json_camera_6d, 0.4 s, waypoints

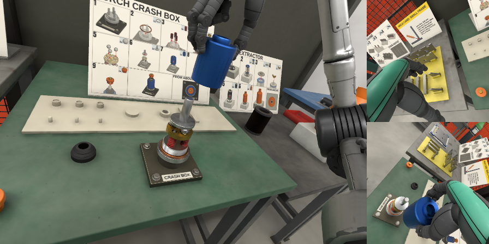R 58 -126 298, -26 81 52, -92 -4 -40, 53, tips 15 12 124, 24 80 126, 6 79 125, -10 43 56, -22 42 51. L -239 -106 22, -27 82 51, 61 55 -57, 96, tips 15 12 123, 21 -106 124, 4 -106 125, -13 -107 122, -28 -104 102. Base. Head -42 14. Camera 273, 27 -82 -51
{"right": {"position": [0.058, -0.126, 0.298], "rotation": [0.306, 0.580, -0.755, -0.916, -0.036, -0.399], "gripper": 0.053, "thumb": [0.015, 0.012, 0.124], "index": [0.024, 0.080, 0.126], "middle": [0.006, 0.079, 0.125], "ring": [-0.010, 0.043, 0.056], "little": [-0.022, 0.042, 0.051]}, "left": {"position": [-0.239, -0.106, 0.022], "rotation": [0.743, -0.161, 0.649, 0.613, 0.552, -0.566], "gripper": 0.096, "thumb": [0.015, 0.012, 0.123], "index": [0.021, -0.106, 0.124], "middle": [0.004, -0.106, 0.125], "ring": [-0.013, -0.107, 0.122], "little": [-0.028, -0.104, 0.102]}, "base": [0.000, 0.000, 0.000], "head": [-0.732, 0.243]}

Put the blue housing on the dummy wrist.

{"right": {"position": [0.028, -0.100, 0.263], "rotation": [0.457, 0.573, -0.680, -0.849, 0.053, -0.526], "gripper": 0.038, "thumb": [0.016, 0.034, 0.121], "index": [0.023, 0.069, 0.125], "middle": [0.006, 0.069, 0.124], "ring": [-0.011, 0.043, 0.056], "little": [-0.021, 0.042, 0.051]}, "left": {"position": [-0.239, -0.106, 0.022], "rotation": [0.744, -0.161, 0.649, 0.613, 0.552, -0.565], "gripper": 0.096, "thumb": [0.015, 0.012, 0.123], "index": [0.021, -0.106, 0.124], "middle": [0.004, -0.106, 0.125], "ring": [-0.013, -0.107, 0.122], "little": [-0.028, -0.104, 0.102]}, "base": [0.000, 0.000, 0.000], "head": [-0.732, 0.243]}
